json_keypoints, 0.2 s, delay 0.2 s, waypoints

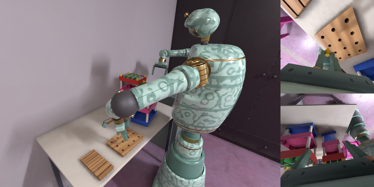R 398 -371 303, -1 50 -87, -100 -2 0, 110. L 341 295 97, -25 -14 -96, 49 -87 0, 19. Base. Camera 4 827 679, 39 -82 -42, -89 -45 4
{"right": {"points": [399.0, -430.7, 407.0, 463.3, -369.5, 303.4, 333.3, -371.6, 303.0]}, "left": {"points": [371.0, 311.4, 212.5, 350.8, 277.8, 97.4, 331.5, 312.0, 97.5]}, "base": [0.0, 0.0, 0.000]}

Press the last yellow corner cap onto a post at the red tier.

{"right": {"points": [398.9, -430.5, 406.9, 463.1, -369.0, 303.4, 333.1, -371.3, 303.0]}, "left": {"points": [368.5, 238.3, 283.7, 341.2, 213.9, 169.0, 332.3, 232.3, 169.0]}, "base": [0.2, 0.1, 0.000]}
